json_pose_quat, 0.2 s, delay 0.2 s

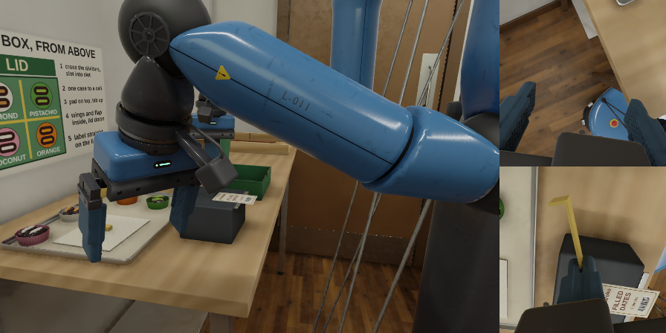R 358 -216 917, 0 -3 -100, -100 -9 0, 2. L 425 135 933, 22 -27 -94, -76 -64 0, 94. Base. Camera 324 482 1100, -7 -97 -24, -100 7 3
{"right": {"position": [0.358, -0.216, 0.917], "rotation": [0.008, 0.738, -0.674, 0.011], "gripper": 0.002}, "left": {"position": [0.425, 0.135, 0.933], "rotation": [0.074, 0.893, -0.415, 0.160], "gripper": 0.094}, "base": [0.000, 0.000, 0.000]}

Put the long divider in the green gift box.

{"right": {"position": [0.327, -0.236, 0.917], "rotation": [0.008, 0.649, -0.761, 0.006], "gripper": 0.003}}
